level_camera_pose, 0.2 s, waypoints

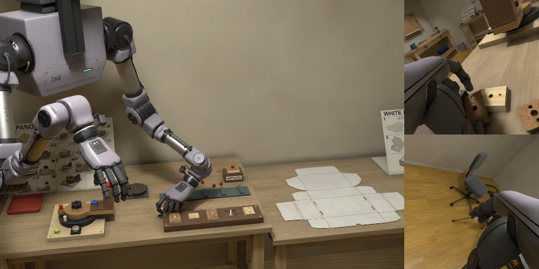R -254 637 1182, 0 100 0, 76 0 -65, 96, tips 15 -12 123, 26 105 124, 5 106 125, -16 106 122, -40 102 103. L -156 1029 1691, -30 95 -10, 63 27 73, 31, tips 15 -15 109, 24 -78 111, 5 -44 74, -11 -40 66, -27 -38 59. Base. Camera 1879, -1 38 92, 100 2 0
R436659545500600500576500435096t500500500i500500500m500500500r500500500l500500500 L461757673470595490563527573031t500500500i500500500m500500500r500500500l500500500 B500500500

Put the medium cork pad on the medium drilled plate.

L461758673470595491563527573031
